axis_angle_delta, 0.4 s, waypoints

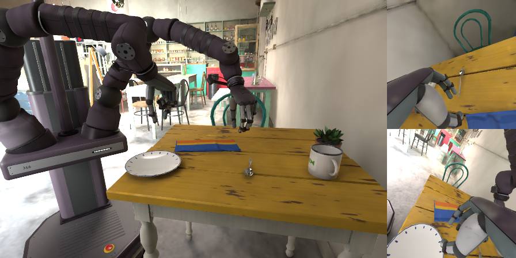R 470 276 169, 0 0 -100, -44 90 0, 19, tips 15 17 139, 15 67 140, 6 35 80, -9 32 70, -22 32 63. L 567 542 107, 0 0 -100, -97 23 0, 38, tips 15 -13 140, 23 -67 141, 6 -65 141, -9 -32 70, -22 -32 62. Camera 1097 19 343, -81 50 -31, 53 84 -3

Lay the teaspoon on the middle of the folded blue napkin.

right position: 4.0 -6.3 0.9; rotation: -0.01 -0.01 -1.00 18.7; gripper: 1.9; thumb: 0.0 -0.1 0.0; index: 0.0 0.1 0.0; middle: 0.0 0.0 0.0; ring: 0.0 0.0 0.0; little: 0.0 0.0 -0.1
left position: 2.2 -1.0 -0.3; rotation: 0.01 -0.02 1.00 12.1; gripper: 3.0; thumb: 0.0 -0.4 0.0; index: 0.0 0.8 0.0; middle: 0.0 0.5 -0.1; ring: 0.0 0.0 0.0; little: 0.0 0.0 0.0
